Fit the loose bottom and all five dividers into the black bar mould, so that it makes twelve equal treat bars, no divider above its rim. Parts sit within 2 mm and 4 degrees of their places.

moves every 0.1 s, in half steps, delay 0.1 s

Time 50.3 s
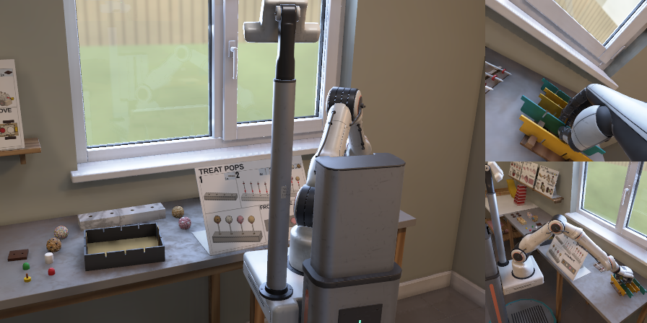C517 R601693766497599515488485598003t522556676i534580678m509580677r486557587l470556579e580578643

Ri500496500m500498501
Ri500494499m500495500
Rt500498500i500495500m500495500
Rt500501500i500499500m500499500
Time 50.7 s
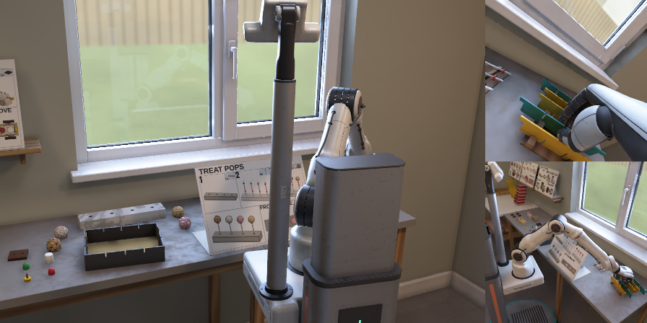C517 R601693766497599515488485598003t521551677i534575679m509575678r486557594l470555584e580578643

Rt502514496i498495498m499496497r500501499l500500499
Rt503528490i497489495m499490494r500500496l501500496
Rt505538484i496483492m499484491
R501498496t504535484r500500496l501501496
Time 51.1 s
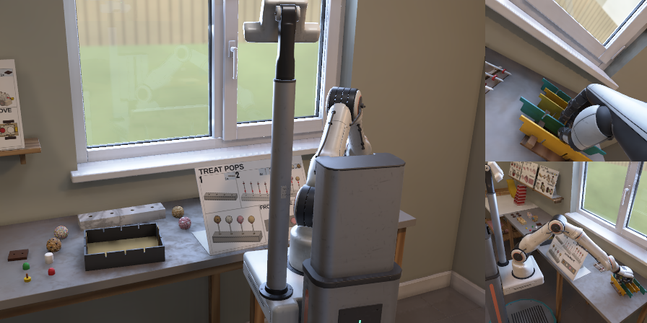C517 R601693765497599515488485598000t522559675i534573677m510574676r486557590l470555581e580578643

Rt503527489m498486493r500500496l501501496
Rr500501496
Rt502528488r500501496l500501497
Rt503529487m499485492r500501496l500501497
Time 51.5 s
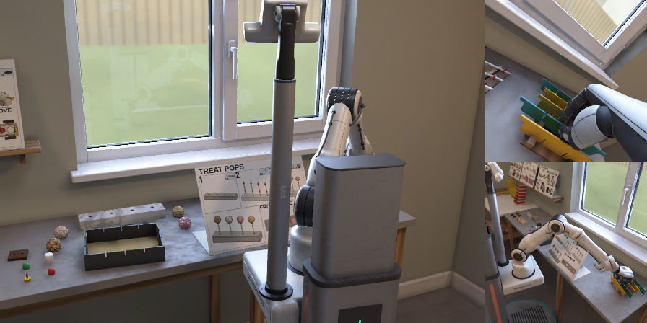C517 R601693765497599515488485598000t522559675i534573677m507574677r486558585l470557577e580577643

Rt503530486i495483492r500501496l500501497
R500496498m500484491r500501496l500501497
R500494498t504531486i495482492
R501488496r499502498l500501498
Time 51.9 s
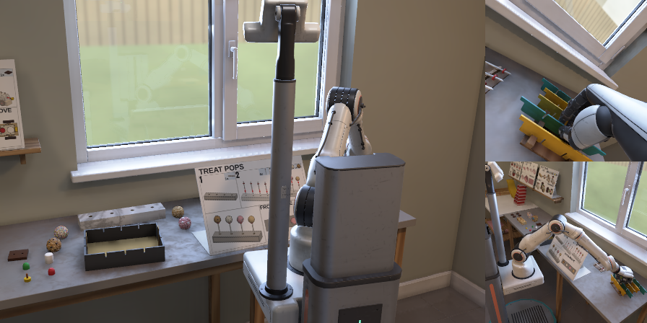C517 R602693765497599515488485598000t521559675i532574677m507574677r486558581l470558573e580577643

R499484496
R498478498
R498474498r500502499l500501500
R498470500
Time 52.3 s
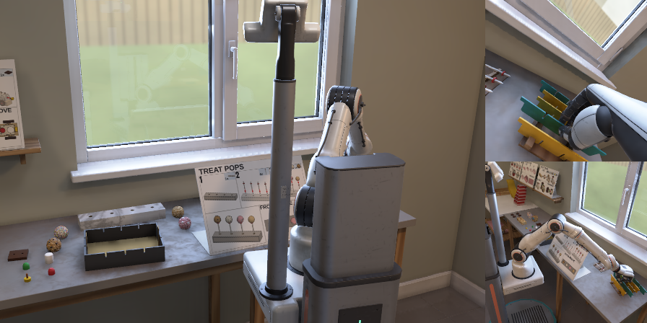C517 R602688765497599515488484598000t521559675i532574677m507574677r486561580l469559572e579576642

R498468500
R500466500
R502462500
R500462498
